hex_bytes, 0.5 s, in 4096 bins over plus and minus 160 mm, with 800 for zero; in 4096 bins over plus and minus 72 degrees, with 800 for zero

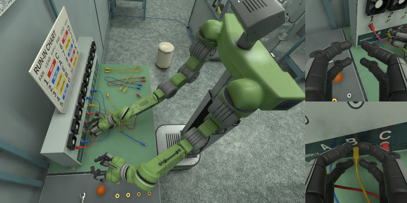R -276 872 365, -83 52 -19, -6 25 97, 9, tips 18 -13 146, 18 12 146, -18 13 146, -18 -13 146. L -156 724 138, -80 56 23, 27 0 96, 15, tips 18 16 146, 18 -16 147, -18 -16 147, -18 16 146. Base. Camera 941, 9 82 56, 99 -11 0

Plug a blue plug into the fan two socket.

7F57F46E97F88027F2E238008008008008008008007F37FC80080D7FC8007FE805800800800E0C800800800800800800800800800800800800800800800
